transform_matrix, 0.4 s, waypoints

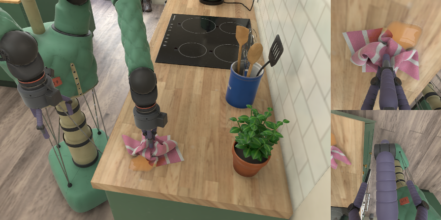R 553 -133 1102, 0 0 -100, 0 -100 0, 102. L 687 116 963, 13 -2 -99, 0 -100 2, 5. Camera 1166 -163 1648, -59 42 -69, 58 82 0
right matrix: 1.000 0.001 -0.002 0.553 0.001 -1.000 -0.001 -0.133 -0.002 0.001 -1.000 1.102; gripper: 0.102
left matrix: 0.991 0.000 0.131 0.687 0.002 -1.000 -0.021 0.116 0.131 0.022 -0.991 0.963; gripper: 0.005

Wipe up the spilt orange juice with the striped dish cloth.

right matrix: 1.000 0.001 -0.001 0.553 0.001 -1.000 -0.001 -0.133 -0.001 0.001 -1.000 1.103
left matrix: 0.991 0.000 0.135 0.688 0.002 -1.000 -0.021 0.110 0.135 0.021 -0.991 0.923; gripper: 0.000
